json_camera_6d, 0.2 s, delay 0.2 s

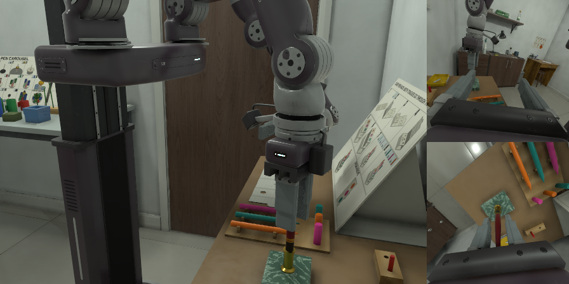R 118 109 510, 1 96 29, 64 -23 74, 32. L 150 -12 713, -59 23 -77, -80 -18 57, 94. Camera 1170, 0 -96 -29
{"right": {"position": [0.118, 0.109, 0.510], "rotation": [-0.772, -0.176, 0.611, 0.636, -0.228, 0.738], "gripper": 0.032}, "left": {"position": [0.150, -0.012, 0.713], "rotation": [0.007, -0.955, -0.297, -0.804, -0.182, 0.566], "gripper": 0.094}}

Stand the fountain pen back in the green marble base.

{"right": {"position": [0.085, 0.073, 0.524], "rotation": [-0.756, 0.010, 0.654, 0.635, -0.232, 0.737], "gripper": 0.075}, "left": {"position": [0.150, -0.012, 0.713], "rotation": [0.007, -0.955, -0.296, -0.804, -0.181, 0.566], "gripper": 0.094}}
